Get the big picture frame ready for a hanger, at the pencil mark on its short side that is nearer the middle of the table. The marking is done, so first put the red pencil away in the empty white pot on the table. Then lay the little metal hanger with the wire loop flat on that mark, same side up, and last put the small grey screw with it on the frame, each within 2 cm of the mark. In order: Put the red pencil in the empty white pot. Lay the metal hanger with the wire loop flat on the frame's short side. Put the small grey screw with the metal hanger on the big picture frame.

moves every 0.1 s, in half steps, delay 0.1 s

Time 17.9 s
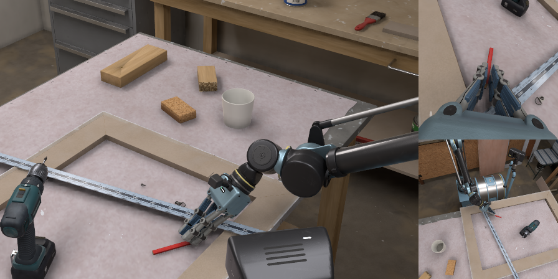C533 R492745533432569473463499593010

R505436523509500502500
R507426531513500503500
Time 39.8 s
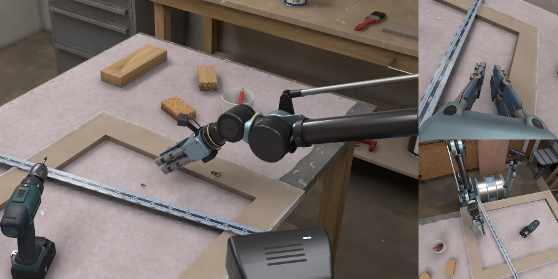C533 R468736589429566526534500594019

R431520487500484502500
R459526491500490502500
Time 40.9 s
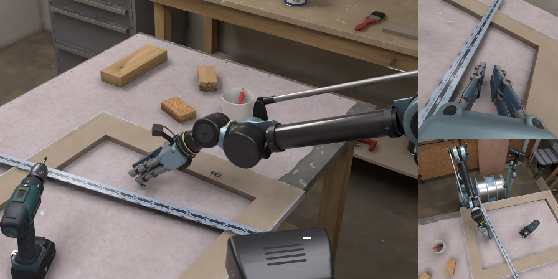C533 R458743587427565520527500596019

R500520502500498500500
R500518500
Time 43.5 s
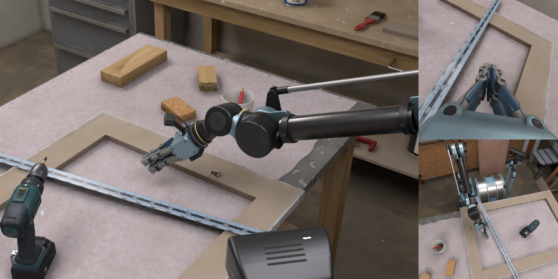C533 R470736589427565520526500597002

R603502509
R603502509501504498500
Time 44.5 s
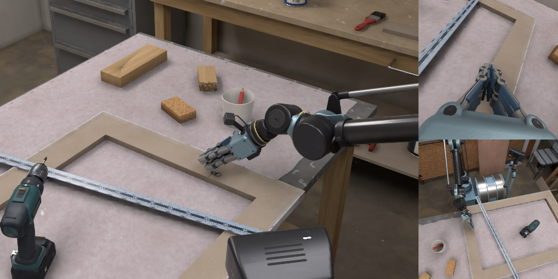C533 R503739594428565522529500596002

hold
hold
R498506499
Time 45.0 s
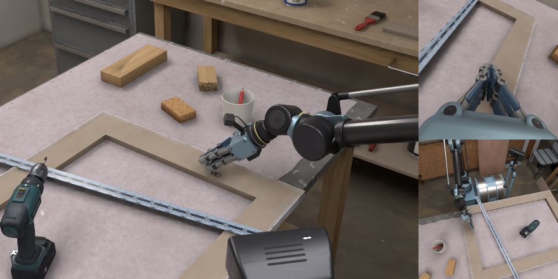C533 R503740594427565523530500595002

R497514497
R498510499
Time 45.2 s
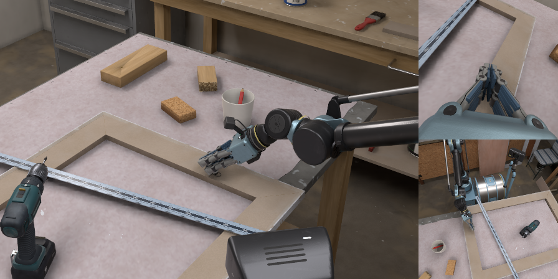C533 R502742594427565523530500595002

R500508498500500500514
R500504498500500500508
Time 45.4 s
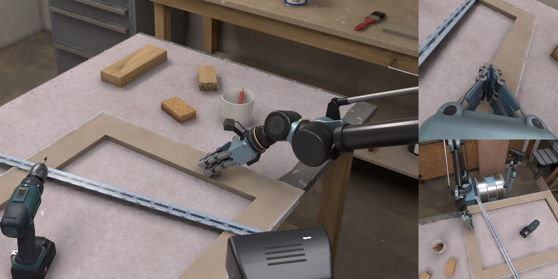C533 R503743594427565523530500595002

hold
R498500499
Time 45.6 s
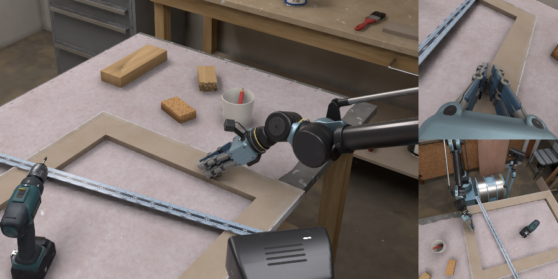C533 R503743594427564523530500595013

hold
hold
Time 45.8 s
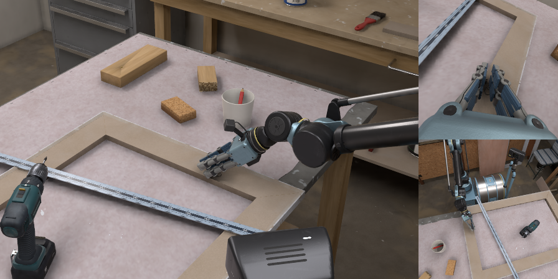C533 R503743594427564523530500595014

R498484499
R501466498500500498540
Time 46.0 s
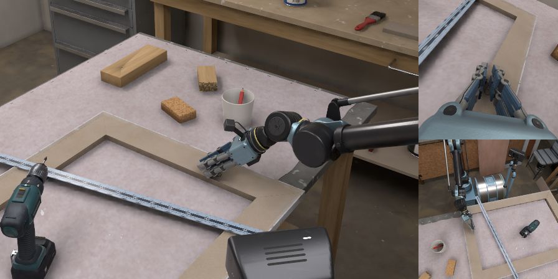C533 R503742594427564523530500595014

R515448492500500498540
R532442486500500500540
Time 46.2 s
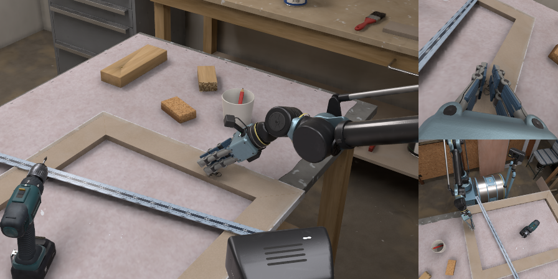C533 R504737594428565523530500595027

R549440480500500502533
R559444478
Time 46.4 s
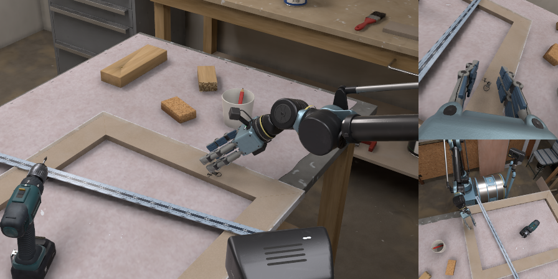C533 R509731592427565523530500595060

R557454481500500500500
R547464483
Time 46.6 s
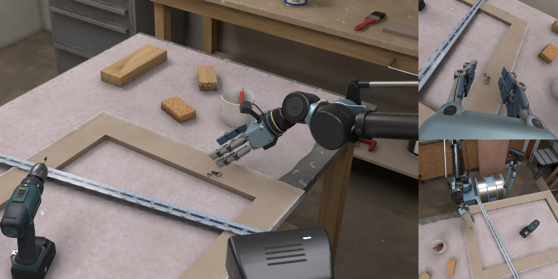C533 R515726590427565523530500595060

R532474486
R521482491
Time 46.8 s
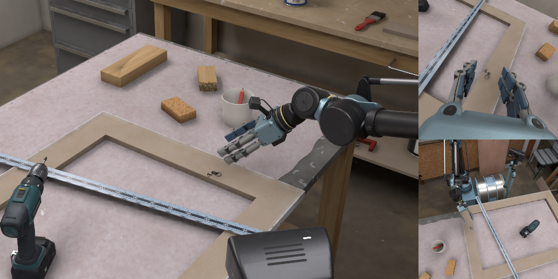C533 R519723589427565523530500595060

R509490494
hold
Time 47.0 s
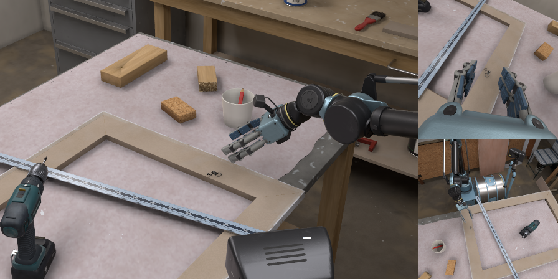C533 R521722588427565523530500595060

hold
R498500499
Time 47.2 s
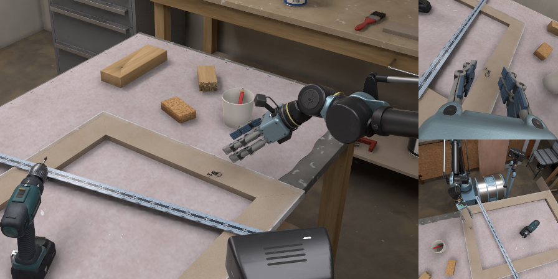C533 R520722588427565523530500595060

hold
hold
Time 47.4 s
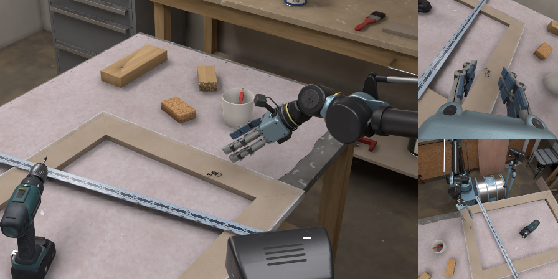C533 R520722588427565523530500595060

hold
hold
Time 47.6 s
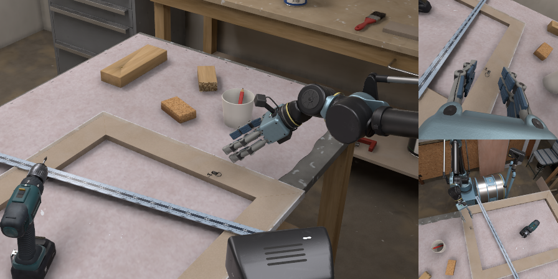C533 R520722588427565523530500595060

hold
hold
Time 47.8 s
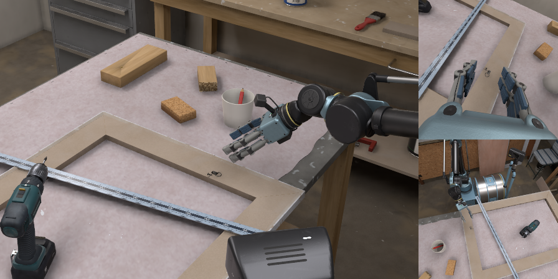C533 R520722588427565523530500595060

done
